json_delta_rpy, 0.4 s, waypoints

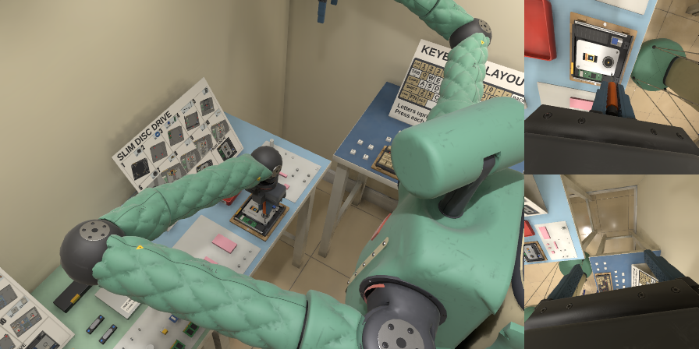R 543 -718 1225, 0 0 -100, 0 -100 0, 110. L 483 -136 903, -1 0 -100, -99 12 1, 15. Camera 174 535 1978, 27 -57 -78, -90 -44 0

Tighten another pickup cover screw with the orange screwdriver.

{"right": {"position": {"x": -0.2, "y": -0.2, "z": 0.1}}, "left": {"position": {"x": -0.2, "y": -0.4, "z": 3.3}, "rotation": {"roll": 0.2, "pitch": -0.4, "yaw": 27.1}, "grip": 0.08}}
